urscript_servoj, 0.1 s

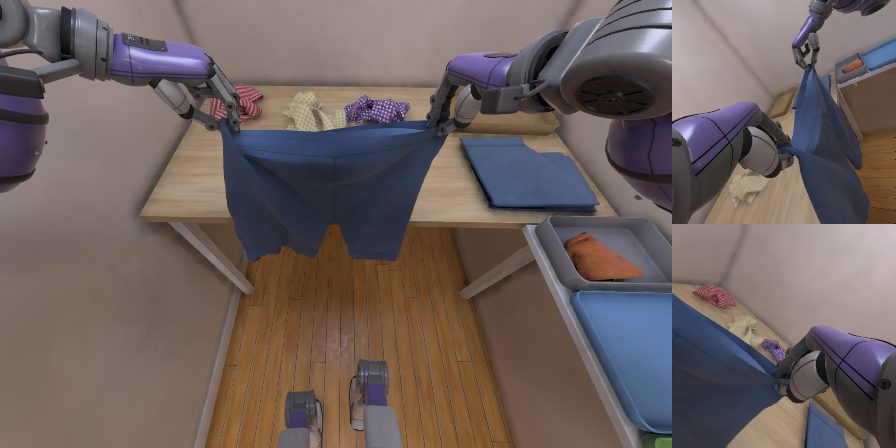R joints 80 57 -41 137 47 -85 52, 477 -162 1084, 25 5 -97, 95 19 26, 0, tips 16 41 123, 24 53 125, 5 51 124, -10 43 56. L joints 67 51 -17 112 92 -80 -21, 479 173 1083, 12 -23 -97, -45 86 -26, 0, tips 17 -44 122, 24 -57 125, 6 -54 124, -10 -43 56. Torso joints 443. Base. Head 0 57. Camera 149 0 1313, 54 0 -84, 0 -100 0
servoj([1.3889, 0.9992, -0.7146, 2.3924, 0.8233, -1.4881, 0.9072]) # right
rq_move(255) # right
set_thumb([0.016, 0.041, 0.123]) # right
set_index([0.024, 0.053, 0.125]) # right
set_middle([0.005, 0.051, 0.124]) # right
set_ring([-0.010, 0.043, 0.056]) # right
servoj([1.1660, 0.8855, -0.3022, 1.9572, 1.6024, -1.3901, -0.3645]) # left
rq_move(255) # left
set_thumb([0.017, -0.044, 0.122]) # left
set_index([0.024, -0.057, 0.125]) # left
set_middle([0.006, -0.054, 0.124]) # left
set_ring([-0.010, -0.043, 0.056]) # left
set_torso([0.443])
set_base([0.000, 0.000, 0.0000])
set_head([-0.0007, 1.0015])

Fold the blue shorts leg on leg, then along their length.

servoj([1.3902, 0.9968, -0.7155, 2.3892, 0.8232, -1.4888, 0.9051]) # right
set_thumb([0.018, 0.059, 0.115]) # right
set_index([0.021, 0.042, 0.121]) # right
set_middle([0.005, 0.044, 0.120]) # right
servoj([1.1677, 0.8849, -0.3029, 1.9526, 1.6030, -1.3916, -0.3666]) # left
set_thumb([0.017, -0.059, 0.115]) # left
set_index([0.022, -0.047, 0.121]) # left
set_middle([0.005, -0.046, 0.120]) # left
set_ring([-0.010, -0.042, 0.056]) # left
set_base([-0.048, -0.001, -0.0015])
set_head([-0.0008, 1.0003])
